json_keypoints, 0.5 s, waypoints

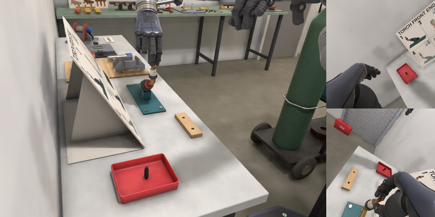R 588 -333 173, 1 9 -100, 17 98 9, 10, tips 15 34 124, 23 59 125, 7 59 126, -10 40 66, -21 39 60. L 520 31 359, 0 0 -100, -100 0 0, 96, tips 15 12 123, 21 -106 124, 4 -106 125, -13 -107 122, -28 -104 102. Base. Camera 812 355 421, -31 -81 -50, -94 33 5
{"right": {"points": [586.4, -343.0, 292.2, 585.4, -347.3, 171.4, 590.6, -317.8, 174.0], "thumb": [15.1, 33.8, 124.2], "index": [23.3, 59.3, 125.3], "middle": [6.5, 58.6, 125.6], "ring": [-10.0, 40.4, 66.1], "little": [-21.1, 38.7, 59.9]}, "left": {"points": [520.3, 31.0, 479.5, 462.0, 31.3, 359.6, 578.0, 31.3, 359.3], "thumb": [15.0, 12.0, 123.1], "index": [21.1, -105.7, 124.2], "middle": [4.0, -106.2, 125.3], "ring": [-12.5, -106.9, 121.5], "little": [-28.1, -104.4, 102.2]}, "base": [0.0, 0.0, 0.000]}

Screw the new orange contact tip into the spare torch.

{"right": {"points": [586.3, -343.2, 292.1, 586.2, -342.4, 171.7, 589.7, -322.8, 173.5], "thumb": [15.2, 37.9, 123.9], "index": [23.5, 51.6, 125.5], "middle": [6.2, 52.2, 125.0], "little": [-20.9, 38.6, 60.0]}, "left": {"points": [520.3, 31.0, 479.5, 462.0, 31.2, 359.7, 578.0, 31.2, 359.3]}}
